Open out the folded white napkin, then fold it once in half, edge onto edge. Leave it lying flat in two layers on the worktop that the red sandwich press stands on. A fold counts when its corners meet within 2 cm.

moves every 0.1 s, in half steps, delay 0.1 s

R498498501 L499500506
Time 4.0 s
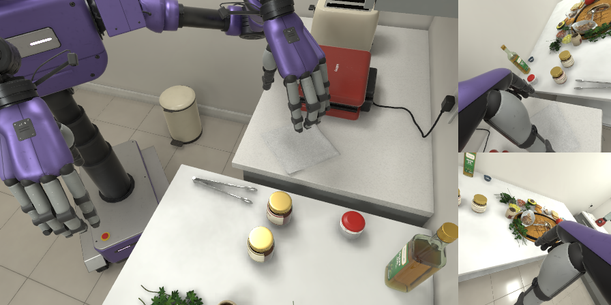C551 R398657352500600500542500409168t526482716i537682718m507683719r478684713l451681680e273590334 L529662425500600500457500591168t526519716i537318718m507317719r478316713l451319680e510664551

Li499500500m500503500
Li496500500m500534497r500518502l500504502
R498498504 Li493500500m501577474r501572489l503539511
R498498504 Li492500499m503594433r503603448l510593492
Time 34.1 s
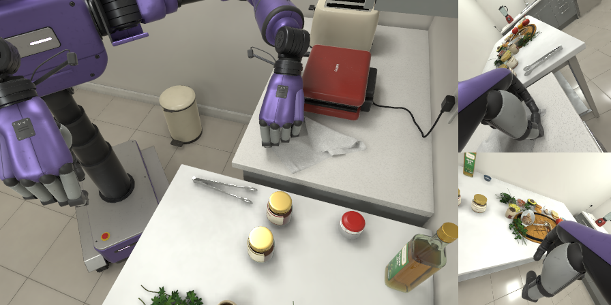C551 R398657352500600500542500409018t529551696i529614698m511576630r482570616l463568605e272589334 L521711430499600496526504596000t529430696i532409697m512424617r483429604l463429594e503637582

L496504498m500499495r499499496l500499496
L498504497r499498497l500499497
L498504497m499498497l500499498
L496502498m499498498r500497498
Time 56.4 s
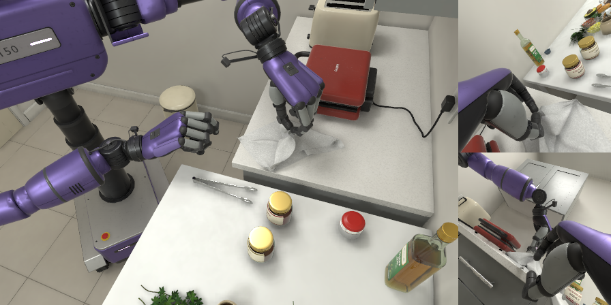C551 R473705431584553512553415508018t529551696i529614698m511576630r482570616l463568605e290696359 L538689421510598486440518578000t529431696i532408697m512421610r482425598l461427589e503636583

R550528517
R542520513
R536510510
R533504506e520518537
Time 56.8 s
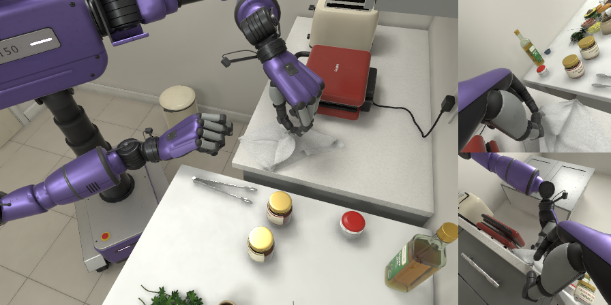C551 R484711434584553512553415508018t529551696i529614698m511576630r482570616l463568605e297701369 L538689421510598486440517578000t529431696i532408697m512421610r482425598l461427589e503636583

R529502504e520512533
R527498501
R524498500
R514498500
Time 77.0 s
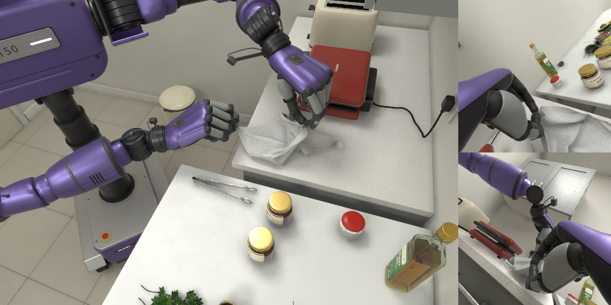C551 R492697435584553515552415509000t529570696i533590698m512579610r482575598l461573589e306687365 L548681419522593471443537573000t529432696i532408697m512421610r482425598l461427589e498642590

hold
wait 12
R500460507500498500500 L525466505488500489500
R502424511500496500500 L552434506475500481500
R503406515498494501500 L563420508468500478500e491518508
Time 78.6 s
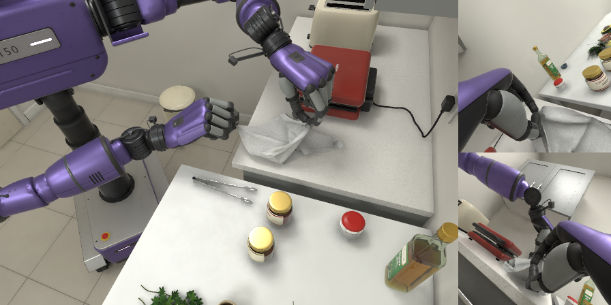C551 R492692435584552516551415509000t529570696i533590698m512579610r482575598l461573589e307686365 L552677418527590466445544571000t529432696i532408697m512421610r482425598l461427589e497643591

R502410518498492501500 L563422508467500476500e492524506
R506408516498492501500 L563426508467498476500e494526502
R508402516498492501500 L560422510467498476500e499530491
R509400520500492500500 L553422515469498475500e500542486
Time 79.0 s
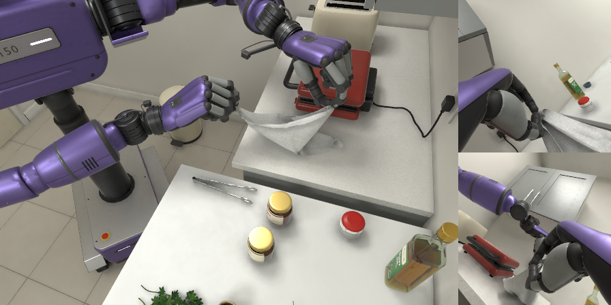C551 R494670439582553520551415513000t529570696i533590698m512579610r482575598l461573589e313661357 L568657418542572445455569557000t529432696i532408697m512421610r482425598l461427589e491651597

R512402521500494500500 L547428516470496474500e500546483
R515406519500496500500 L540434516472492476500e504544478
R516406520499496498500 L533438516472490476500e507546471
R516410520499496498500 L527440518473490477500e508548468
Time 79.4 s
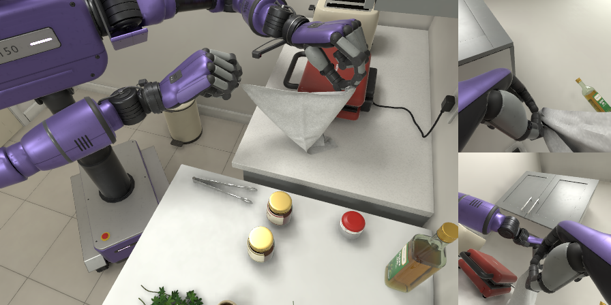C551 R497652443581554524552416514000t529570696i533590698m512579610r482575598l461573589e318646356 L578643420554555436465583543000t529432697i532408697m512421610r482425598l461427589e489658597

R517410522499496498500 L524440518475492478500e510548462
R518412524499496498500 L524440518477492480500e513548458
R517412522 L525442519477492480500e513548455
R517410525501498497500 L527442518477492480500e514550449
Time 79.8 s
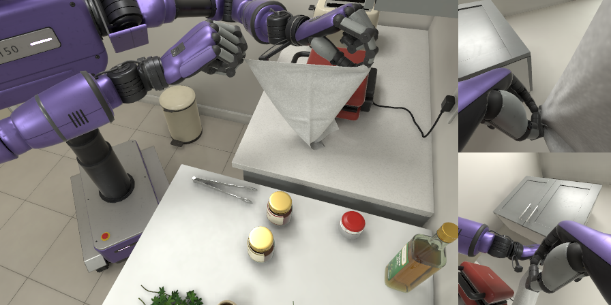C551 R502631448580554526551416517000t529570696i533590698m512579610r482575598l461573589e324623360 L585628423566533432478595524000t529432696i532408697m512421610r482425598l461427589e487671593

R517410522501498497500 L526442517477492480500e518546444
R519412521499496498500 L524442515477492480500e521538442
R516418520 L522448514479494480500e524526446
R509446513501500497500 L514466510487496487500e523512458
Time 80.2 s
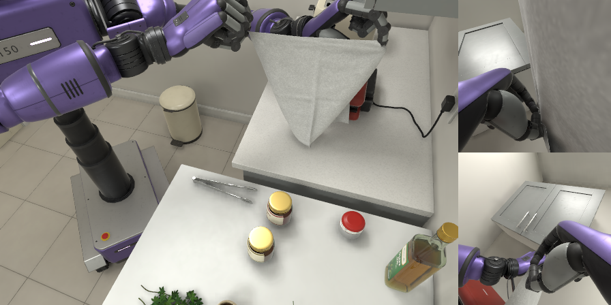C551 R506615452579554529551416519000t529570696i533590698m512579610r482575598l461573589e326610365 L591616426573514433490599510000t529432696i532408697m512421610r482425598l461427589e487678588

R500478507 L503486505e520500472
Le517494479
hold
hold
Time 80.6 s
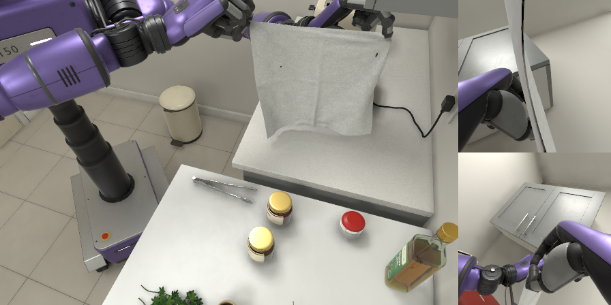C551 R506611453580553528550416518000t529570696i533590698m512579610r482575598l461573589e327604367 L592613426574509433493600506000t529432696i532408697m512421610r482425598l461427589e488681585

hold
R498500501
R498500501 L498500504
hold
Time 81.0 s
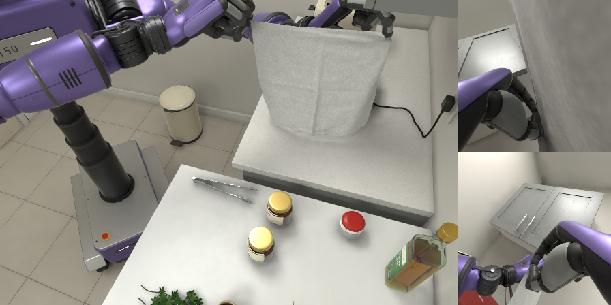C551 R506611453580553528550415518000t529570696i533590698m512579610r482575598l461573589e327605367 L592613426574509433493600506000t529432696i532408697m512421610r482425598l461427589e488681584

hold
hold
hold
hold
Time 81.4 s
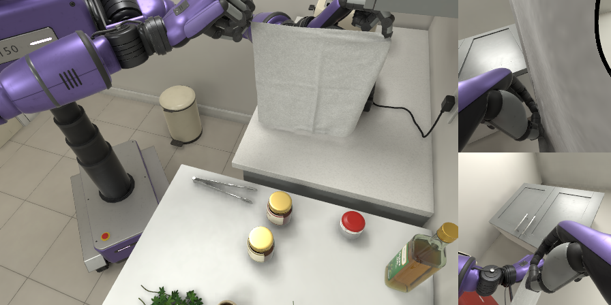C551 R507611453580553529550415518000t529570696i533590698m512579610r482575598l461573589e327606367 L592613427574509433493600506000t529432696i532408697m512421610r482425598l461427589e488681585

hold
hold
hold
hold
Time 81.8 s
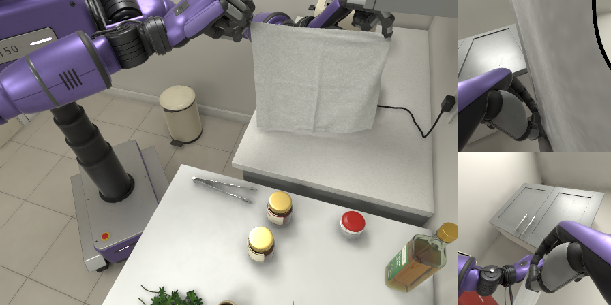C551 R507611453580553529550415518000t529570696i533590698m512579610r482575598l461573589e327606367 L592614427574509433493600506000t529432696i532408697m512421610r482425598l461427589e488681585

hold
hold
hold
hold
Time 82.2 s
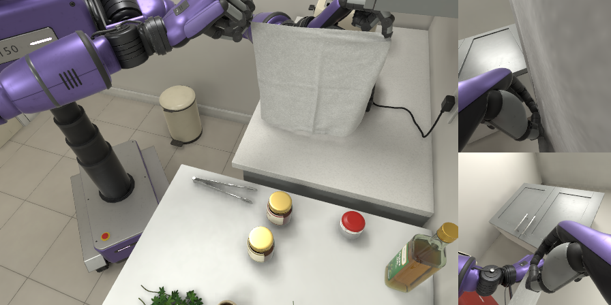C551 R507611453580553529550415518000t529570696i533590698m512579610r482575598l461573589e327606367 L592614427574509433493600506000t529432696i532408697m512421610r482425598l461427589e488681585

hold
hold
hold
hold
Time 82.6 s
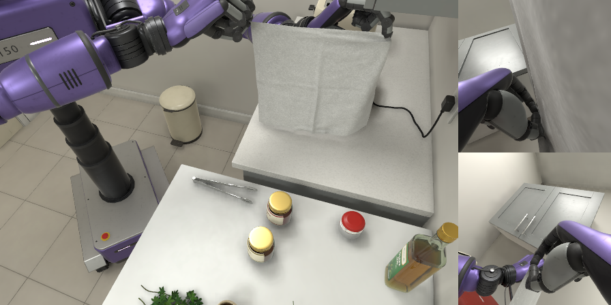C551 R507611453580553529550415518000t529570696i533590698m512579610r482575598l461573589e327606367 L592614427574509433493600506000t529432696i532408697m512421610r482425598l461427589e488681585

hold
hold
hold
hold
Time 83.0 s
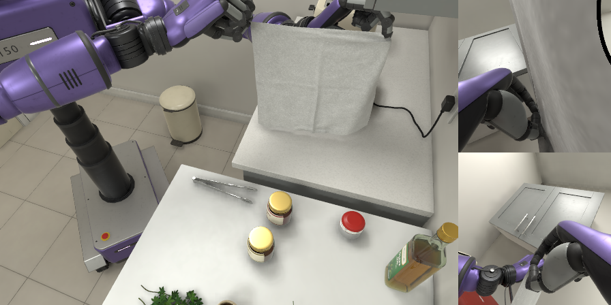C551 R507611453580553529550415518000t529570696i533590698m512579610r482575598l461573589e327606367 L592614427574509433493600506000t529432696i532408697m512421610r482425598l461427589e488681585

hold
hold
hold
hold
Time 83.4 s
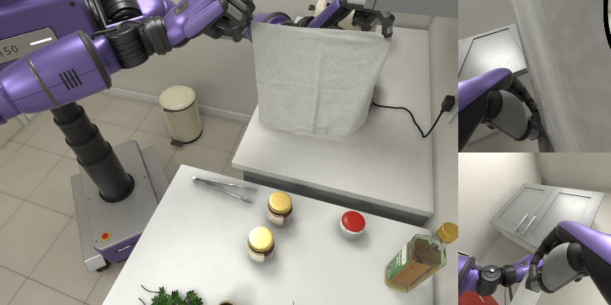C551 R507611453580553529550415518000t529570696i533590698m512579610r482575598l461573589e327606367 L592614427574509433493600506000t529432696i532408697m512421610r482425598l461427589e488681585

hold
hold
hold
hold
hold
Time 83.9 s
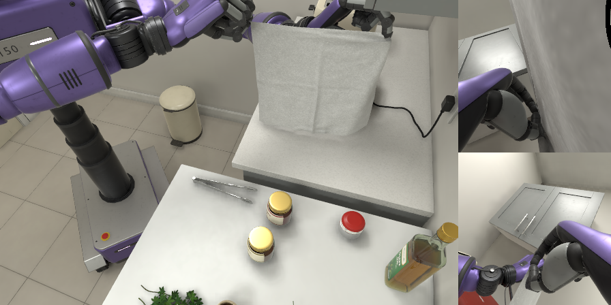C551 R507611453580553529550415518000t529570696i533590698m512579610r482575598l461573589e327606367 L592614427574509433493600506000t529432696i532408697m512421610r482425598l461427589e488681585

hold
hold
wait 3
R497510495499498503500 L496508493512496499500e527456497
R497524485498498504500 L494518484523492502500e537416509
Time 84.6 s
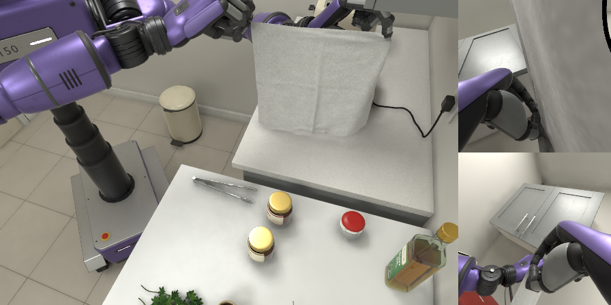C551 R507611453580553529550415518000t529570696i533590698m512579610r482575598l461573589e327606367 L592614427574509433493600506000t529432696i532408697m512421610r482425598l461427589e488681585

R495528479498498504500 L491522480530488502500e544392509
R495530479497498507500 L489524476533488502500
R495532479497498507500 L490528475533488502500
R496534476497498507500 L491530472534488504500
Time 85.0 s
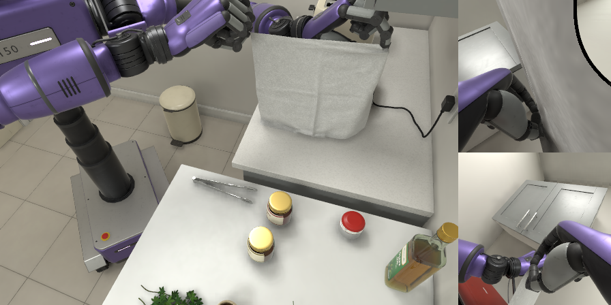C551 R506618449577556529553417520000t529570696i533590698m512579610r482575598l461573589e326606365 L591620423578521442492597525000t529432696i532408697m512421610r482425598l461427589e492666590

R495538467497498507500 L489536466534488504500
R493540461498498508500 L486538458534488504500
R493540464497498507500 L486536461534492501500
R493530471497500507500 L489528469535500498500
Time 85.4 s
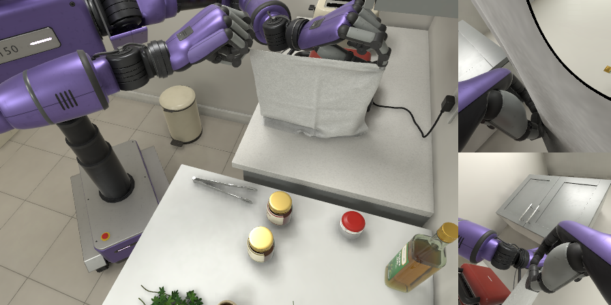C551 R505627442574561529556420522000t529570696i533590698m512579610r482575598l461573589e324607363 L590629417583535456487588546000t529431696i532408697m512421610r482425598l461427589e498649587

R493526476497500507500 L492522477535506498500
R492522481497500507500 L493518478535508498500
R493526476497502507500 L491520472534510496500
R493526471497502507500 L492522470534508496500
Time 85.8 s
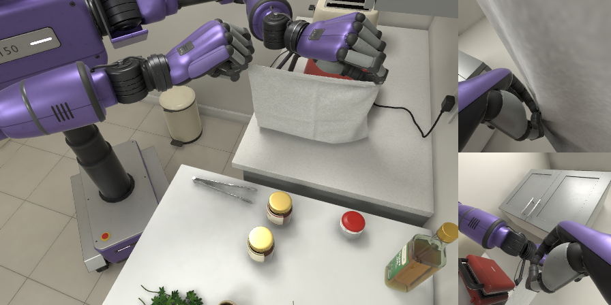C551 R504634435571564529559423524000t529570696i533590698m512579610r482575598l461573589e321607360 L588636410583544466491570571000t529431696i532408697m512421610r482425598l461427589e503639582

R493528471496500505500 L490522471534508496500
R492528470496500505500 L489524469532508498500
R492530467497500507500 L490526468532508498500
R492530467497500507500 L491526465532508498500
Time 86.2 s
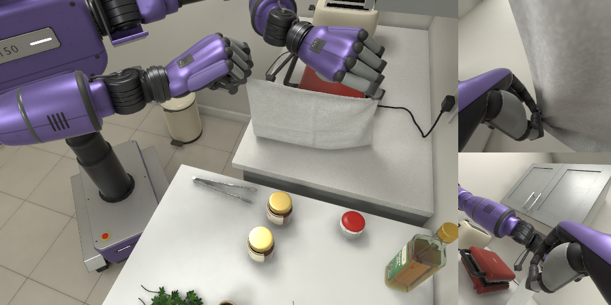C551 R502640429569567528562425525000t529570696i533590698m512579610r482575598l461573589e319608358 L587642404583549473497552585000t528431696i532408697m512421610r482425598l461427589e506633576

R492532467497500507500 L491526465532508498500
R492530467497500507500 L489528466534508496500
R490530468497500507500 L489528466533508495500
R491532465497500507500 L489528466531506496500
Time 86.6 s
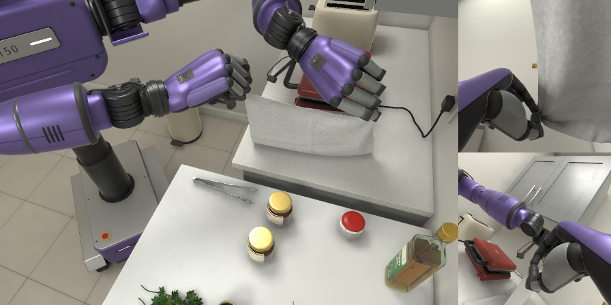C551 R500648420566570527565429526000t529570696i533590698m512579610r482575598l461573589e317608356 L585651396584552483504524597000t528431696i532408698m512421610r482425598l461427589e512624563

R490530468497500507500 L490528468532506498500
R492530470496502505500 L489526466532508498500
R493528471494502506500 L490526468534506496500e519444403
R493528471496500508500 L490526468534506496500e516442398
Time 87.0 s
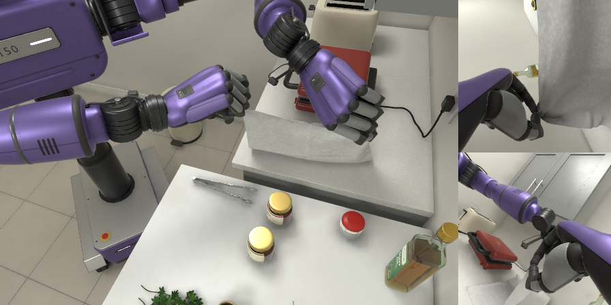C551 R499655413564573526567431527000t529570696i533590698m512579610r482575598l461573589e315609354 L584657389585553491509502600000t528431696i532408698m512421610r482425598l461427589e515618552

R493524468497500507500 L490524468532508498500e512446396
R492526470497500507500 L490526468532508498500e508450393
R489530466496502508500 L488530465531510499500e503452394
R490538456497502509500 L487536456527516501500
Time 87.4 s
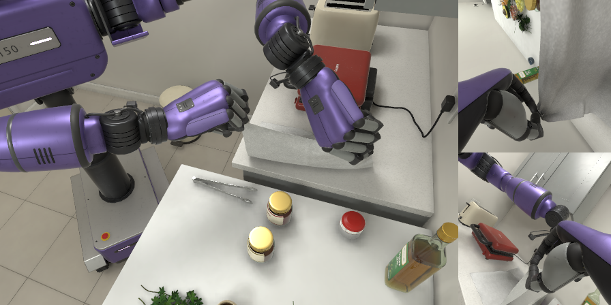C551 R497661406560576525570435529000t529570696i533590698m512579610r482575598l461573589e314608354 L582663383586551501514475596000t528431696i532408698m512421610r482425598l461427589e517608536

R488540450495502511500e504520499 L488540453526522502500
R488540450495502511500e504522499 L488540453524524503500
R489538455493502512500e506524501 L487536456524524503500
R489532459495502511500e509530503 L487530456524524503500
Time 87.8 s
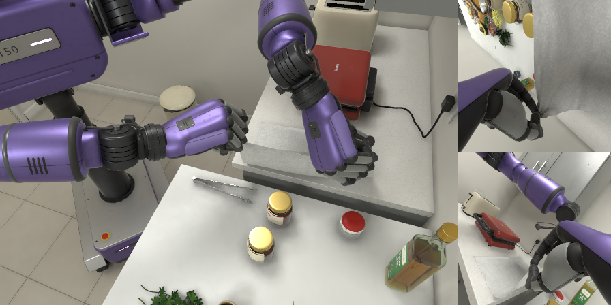C551 R495671395555580522575441529000t529570696i533590698m512579610r482575598l461573589e313608352 L580672372586551500527454585000t527431696i532408698m512421610r482425598l461427589e517601520

R488538457495504513500e512528504 L486534458524524503500
R491534455495504511500e511536502 L490532456524524503500
R490534456493502512500 L489534459524522503500
R489532459493502512500 L487530456524522503500
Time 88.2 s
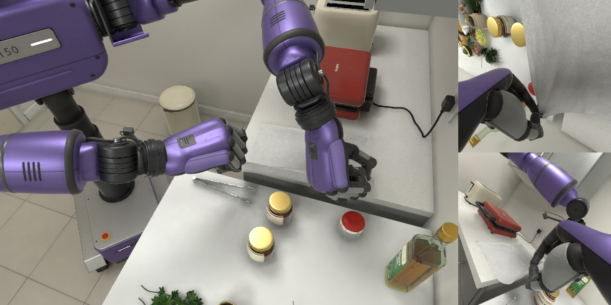C551 R492679385549585519580448529000t529570696i533590698m512579610r482575598l461573589e313611352 L578680362585553496541439568000t527431696i532408698m512421610r482425598l461427589e514598504

R492524470e511550502 L488522467518516502500
R495512489e506554498 L493510486507508500500
R496502498497502502500e509538503
Re512528507 L500494507
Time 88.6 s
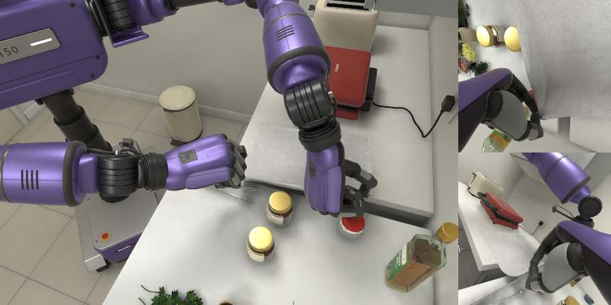C551 R491685378544588517583452530000t529570696i533590698m512579610r482575598l461573589e313614351 L575686354584554494549430552000t527431696i532408698m512421610r482425598l461427589e512597491

hold
hold
R497500502
hold
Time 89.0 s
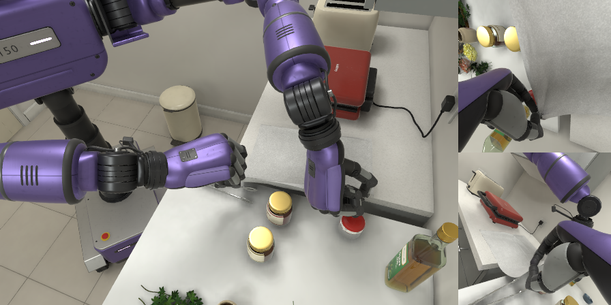C551 R491685378544589516583454530000t529570696i533590698m512579610r482575598l461573589e313613352 L576686355584554493549431553000t527431696i532408698m512421610r482425598l461427589e512597492

hold
hold
hold
hold
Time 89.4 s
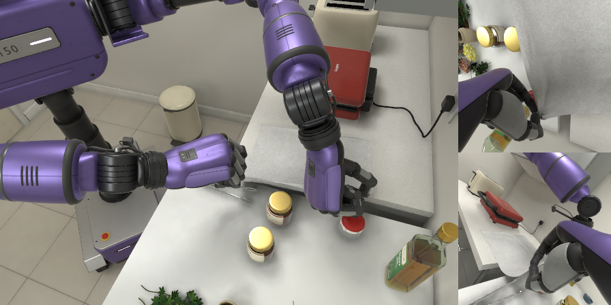C551 R490685378544588516583453530000t529570696i533590698m512579610r482575598l461573589e313614352 L576686355584554493549431553000t527431696i532408698m512421610r482425598l461427589e512597492

R503484527501500494500e508540502 L505486528503506498500
R509470549503498491500e506552501 L510476554507512496500
R512466564502498489500e509556503 L514474570506514494500
R513466566504498488500 L516480571506514494500
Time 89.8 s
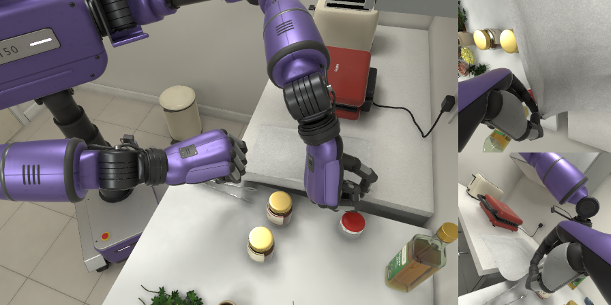C551 R492683383546587518582450530000t529570696i533590698m512579610r482575598l461573589e313616351 L577683359584553490550429549000t527431696i532408698m512421610r482425598l461427589e513597497

R511482563505498487500 L518496570508514494500e512534535
R513486562506498484500 L520502569510516493500e512542533
R513490566508496483500 L519506574513516494500e507528529
R513490566506496484500 L517504568510514493500
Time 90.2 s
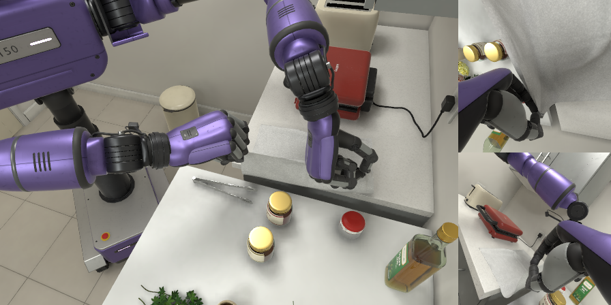C551 R495678396554582520576442529000t529570696i533590698m512579610r482575598l461573589e314619351 L580681373585549481552425540000t527431696i532408698m512421610r482425598l461427589e517602515

R506494542505498489500 L510504544507506496500
hold
hold
hold
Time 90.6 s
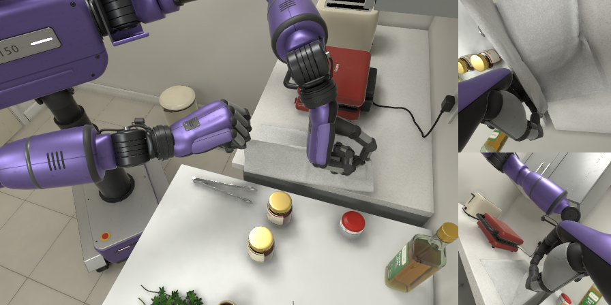C551 R498677405560577523571436529000t529570696i533590698m512579610r482575598l461573589e315626352 L583682382585546475552421533000t527431696i532408698m512421610r482425598l461427589e517606524

L499496506503498501500
hold
R499496506
hold
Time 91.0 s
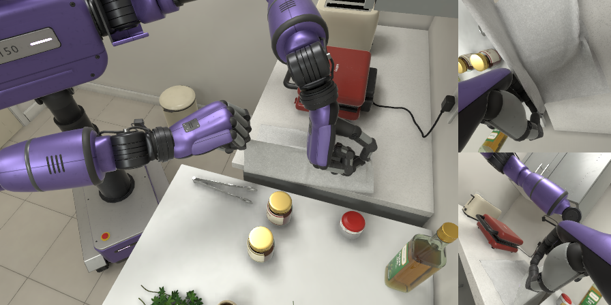C551 R498677405560577524571436529000t529570696i533590698m512579610r482575598l461573589e315628352 L583682382585547477552421532000t527431696i532408698m512421610r482425598l461427589e517605523

hold
hold
hold
R498496504
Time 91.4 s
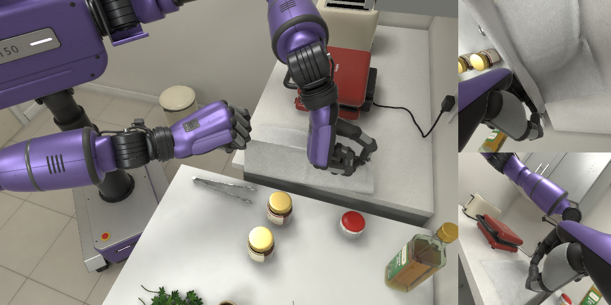C551 R498676405560577524571436529000t529570696i533590698m512579610r482575598l461573589e315627352 L583682382585547477552421532000t527431696i532408698m512421610r482425598l461427589e517605523

hold
hold
hold
hold
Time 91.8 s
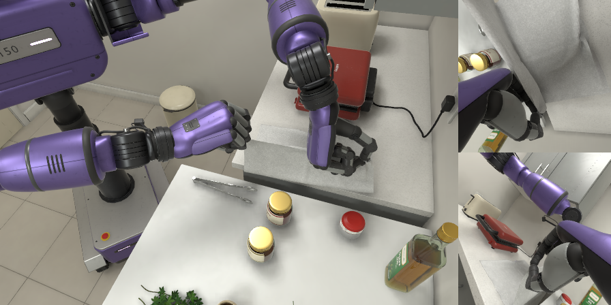C551 R498676405560577524571436529000t529570696i533590698m512579610r482575598l461573589e315627352 L583682382585547477552421532000t527431696i532408698m512421610r482425598l461427589e517605523

hold
hold
R498494504e505530504 L499496503e499502467
Re504530502 Le499508467
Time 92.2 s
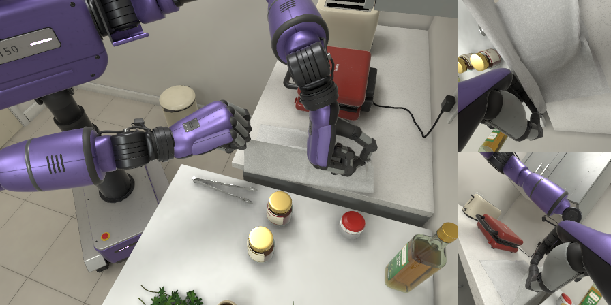C551 R498676405560577524571436529000t529570696i533590698m512579610r482575598l461573589e315627352 L583682382585547477552421532000t527431696i532408698m512421610r482425598l461427589e517605523

Re506532501 L498496504e499514467
Re506534501 Le499516467
Re504536499 Le501518466
Re504536499 Le500520464
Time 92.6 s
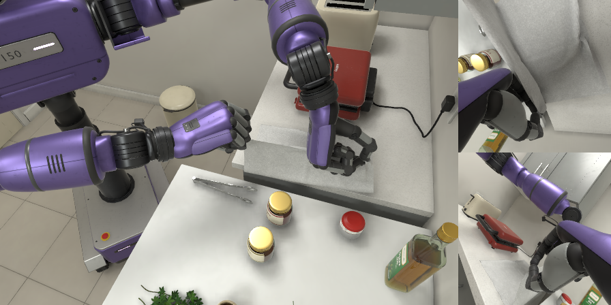C551 R498677405559577524571436528000t529570696i533590698m512579610r482575598l461573589e315627351 L582682382585547477552421532000t527431696i532408698m512421610r482425598l461427589e517608523

R498494504e506536498 Le500524464
Re505538497 Le500526464
Re505540497 Le500528464
Re505540497 Le501528463
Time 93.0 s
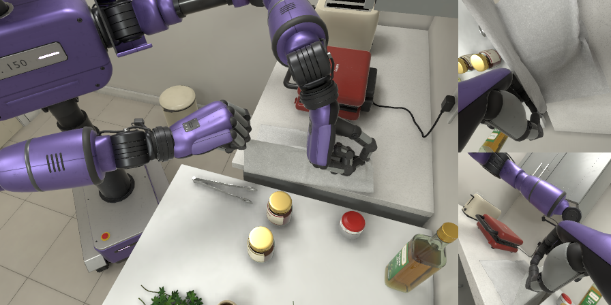C551 R498676405560577524571436528000t529570696i533590698m512579610r482575598l461573589e315628351 L582682382585547477553421532000t527431696i532408698m512421610r482425598l461427589e517614524

Re505540497 Le501524463
Re505540497 Le501522463
Re505540497 Le500520461
Re507542496 Le500522464
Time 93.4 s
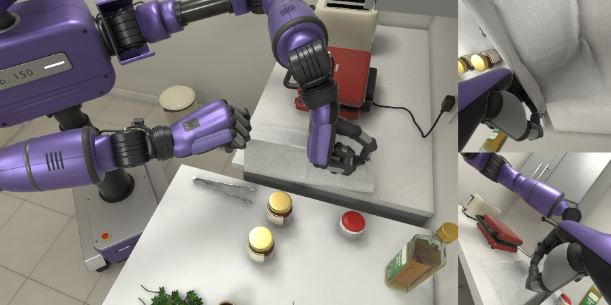C551 R498676405560577524571436529000t529570696i533590698m512579610r482575598l461573589e315628350 L582682382585547477553421532000t527431696i532408698m512421610r482425598l461427589e518621523

Re507544496 Le500526464
Re506544494 Le501528463
R498496504e506542494 Le501524463
Re506542494 L500496500e500520461
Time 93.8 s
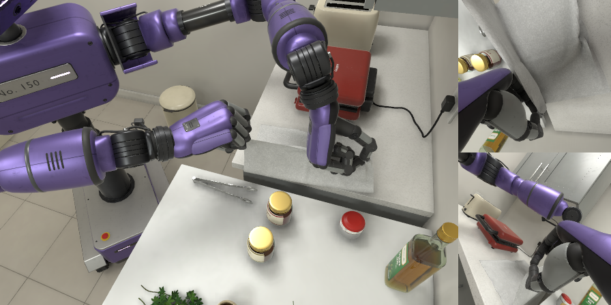C551 R498676405560577524571436528000t529570696i533590698m512579610r482575598l461573589e315630350 L582682382585547477553421532000t527431696i532408698m512421610r482425598l461427589e518628523

Re506546494 Le500522461
R498500504e507544493 Le500518464
Re507542493 L501500502e499510467
Le499502467
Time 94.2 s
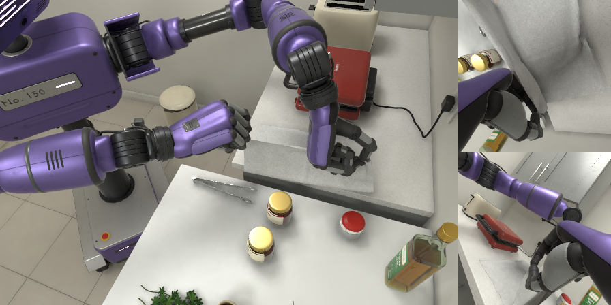C551 R498677405559577524571436528000t529570696i533590698m512579610r482575598l461573589e315631350 L582682382585547477553421532000t527431696i532408698m512421610r482425598l461427589e518633521

R497498502
hold
hold
hold
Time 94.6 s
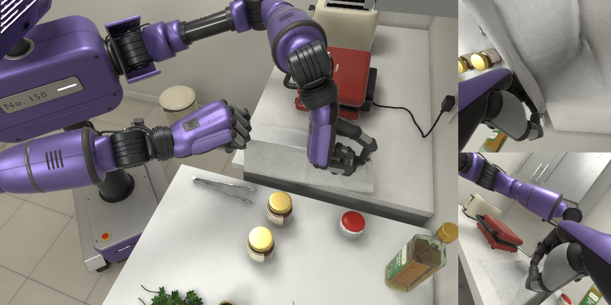C551 R498676405560577524571436529000t529570696i533590698m512579610r482575598l461573589e315632350 L582682381585547477552421532000t527431696i532408698m512421610r482425598l461427589e518634521

R498498504
hold
hold
Re506522498
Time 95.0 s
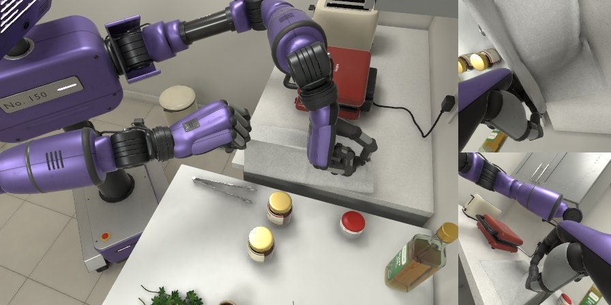C551 R498676405560577524571436529000t529570696i533590698m512579610r482575598l461573589e315632350 L583682382585547477552421532000t527431696i532408698m512421610r482425598l461427589e518634521

hold
Re506514501
hold
Re508514502
